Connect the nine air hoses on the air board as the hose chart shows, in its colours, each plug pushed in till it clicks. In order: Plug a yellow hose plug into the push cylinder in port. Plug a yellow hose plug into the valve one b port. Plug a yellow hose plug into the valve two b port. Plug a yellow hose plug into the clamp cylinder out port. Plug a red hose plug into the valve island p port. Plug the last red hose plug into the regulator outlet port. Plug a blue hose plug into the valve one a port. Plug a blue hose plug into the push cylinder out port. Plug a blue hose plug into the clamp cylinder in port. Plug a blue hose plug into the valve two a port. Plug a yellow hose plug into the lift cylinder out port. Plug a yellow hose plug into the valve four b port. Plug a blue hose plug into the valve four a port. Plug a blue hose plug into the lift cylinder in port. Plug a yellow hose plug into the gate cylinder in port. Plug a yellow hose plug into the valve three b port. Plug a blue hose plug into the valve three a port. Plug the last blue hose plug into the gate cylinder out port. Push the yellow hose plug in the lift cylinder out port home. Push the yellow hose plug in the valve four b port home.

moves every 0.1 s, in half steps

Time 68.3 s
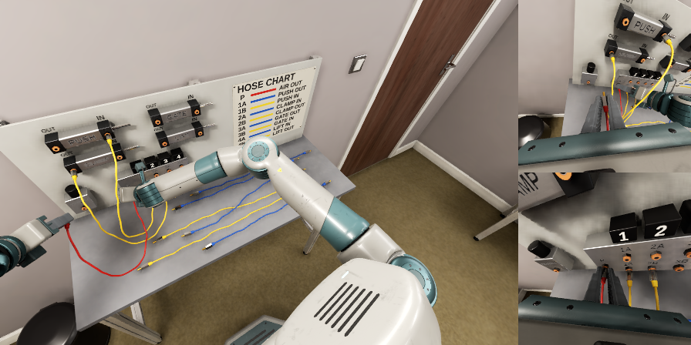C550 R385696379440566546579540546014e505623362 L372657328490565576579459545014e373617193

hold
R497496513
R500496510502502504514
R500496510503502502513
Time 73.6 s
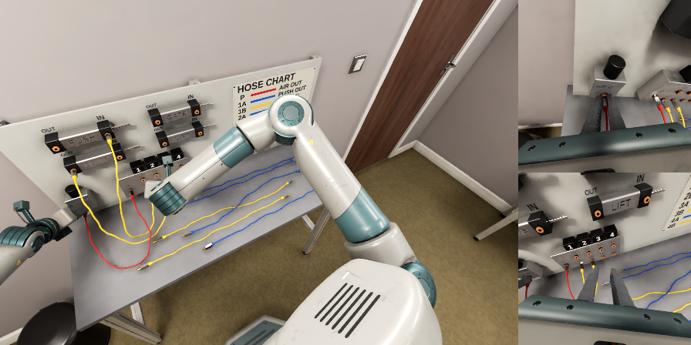C550 R430670372473568568596523515027e519590362 L350697360491566575579459545017e368625231

L498496506504498501513
hold
hold
R506496499 L505496497
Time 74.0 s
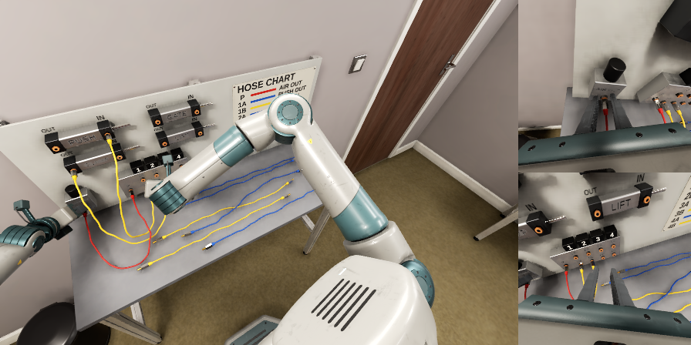C550 R430671373473568568596523515027e519590362 L349697361490565576579459545027e368625231

R521502512500504500500 L505486484
R542510531500510500500 L509470466500498503500
R571518549500516500500 L513446439500492503500
R593526564501524498500 L518430417498486503500
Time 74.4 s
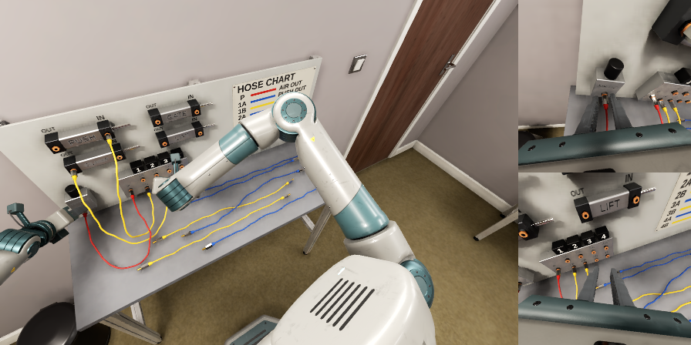C550 R437673378477569569597523509027e522591364 L350692355488565575578460547027e368624225

R608532570501530496500 L530418404496480505500
R613534570501532493503e540514530 L543418401494474508505e507482414
R619534569499534492500e542512528 L559426407493466509500e507482437
R623532570499536492495 L574436413490460513500e506476467
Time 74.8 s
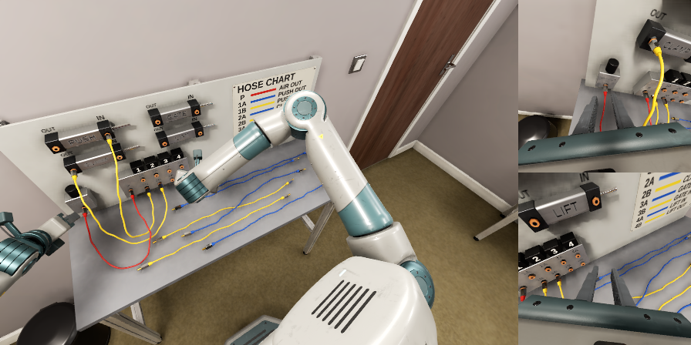C550 R455678390492569572598520492030e530592370 L358680339474567570572464560032e369621210

R623530573499536492500 L591448427488458511500
R624530576499534492500 L605460438487456513500
R623528577498532493500 L617474453486456512500
R621528576498532493500 L624486463486456512503
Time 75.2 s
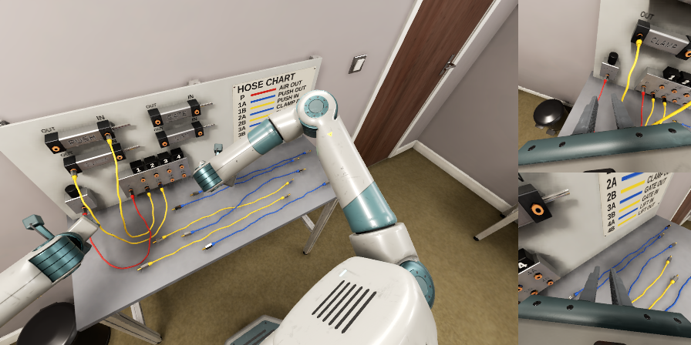C550 R474683403509570571595516473024e539595375 L374675330455569557557473578034e369616214

R618526576498530493500 L626492473486456512500
R618522576498530493500 L630498481483456512496e541430709
R617520578498528493500 L631504490481456511500e563434729
R614520578498526493500 L630512501481456508500e586444735
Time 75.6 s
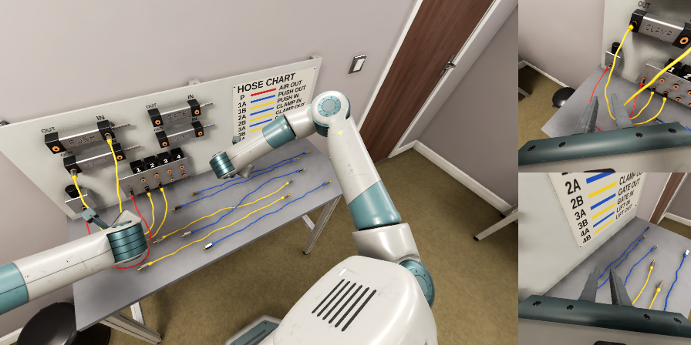C550 R493687416523570568590512458024e550598380 L395675328439570538537483591031e373606244

R615526577497524495500e575544531 L622520520481456508500e607446729
R614528575497524495500e577550531 L610528539481458505500e628446712
R618530574498524496500 L594536562483460505500e634460689
R619530572498524496500 L582540580488466503500e625492661
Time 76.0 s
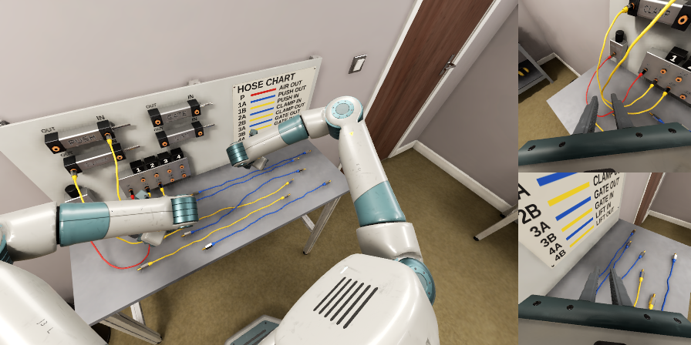C550 R511692429534571562583508445024e563604385 L411680335431571515515493599031e391597279

R618528571498524496500e572548519 L568548595492472501500
R614528568498524496500e570556518 L559552603493478499500
R612528569497526495500e560554515 L550556607496482499500
R610528570497526495500 L549556608497486500500
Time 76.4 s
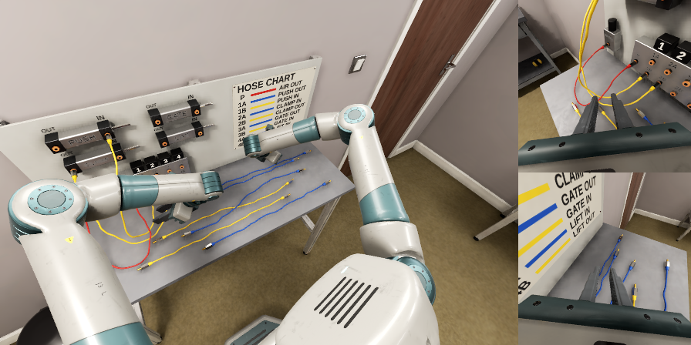C550 R530698441544571555575505434024e575611388 L421688352429571502501498600031e408602300

R611528573497528495500 L546558609498490499500
R609528575498528496500 L548558610500494500500
R609528575498526496500e532556508 L545558610501496498500
R609528575498526496500e531562507 L542556611503496500500
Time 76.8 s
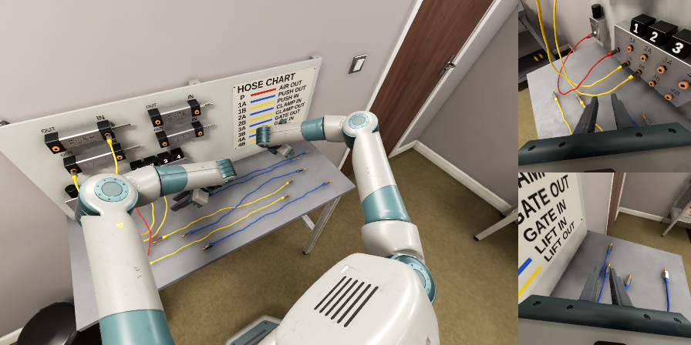C550 R547703454553571546564502423024e581618389 L429698371430571498496499600031e423613313

R609528572498524496500e525556504 L542554611
R608528570498520499500e516548505 L544552612503498500500
R603528567498516499500e510540503 L545548610
R595526560500514500500 L540542604500500500500e620594542
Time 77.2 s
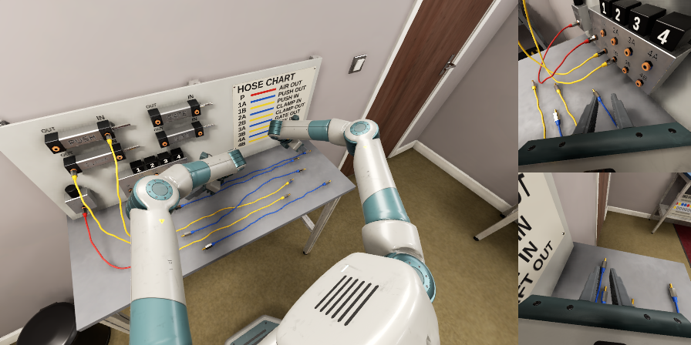C550 R565708466559571538554500416024e586626390 L436707389430571496493499600031e440625323

R576522545501510498500 L530534581500500500500
R552514531503506500500 L518524555500500500500
R528506517503504500500 L508512529
L501504511
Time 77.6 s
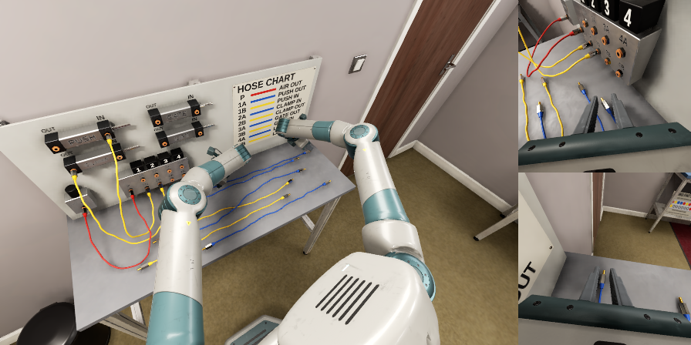C550 R573711472561571536551500414024e587629390 L439711399430571494492500600031e454636327

R503498500
hold
L500498497500500500500
hold
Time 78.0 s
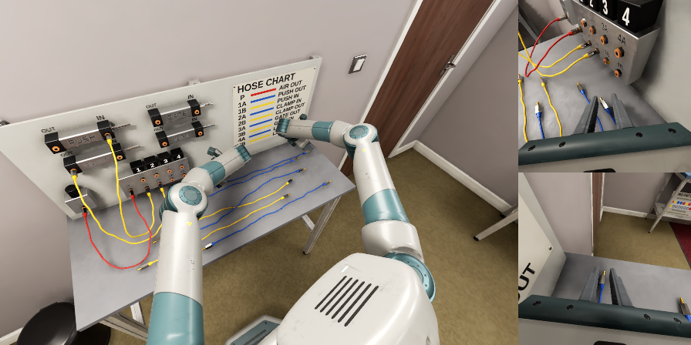C550 R573711472561571536550500414024e587630390 L439711399430571495493500600031e455636328

hold
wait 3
R497496495 L494498495
R495494493
L494498495
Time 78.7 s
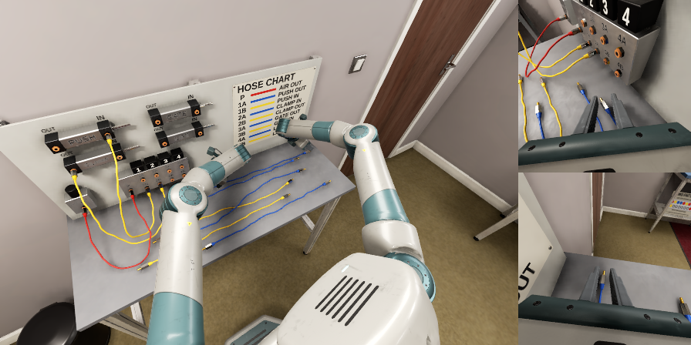C550 R573711472561571536550500414024e587630390 L439711399430571495492500600031e454637327

hold
hold
hold
R498510496500502500500 L499510494500494500500
R497522495500504500500 L501522493500488500500
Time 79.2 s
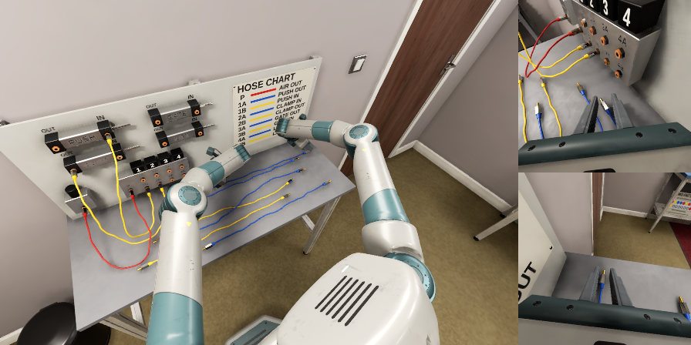C550 R573711472561571536550500414024e587630390 L438711399430571494492500600031e455637328

R495534493 L502532491500486500500
R497538495500504500500 L503536492500488500500
R498536493 L502534494
R498528496 L499530494
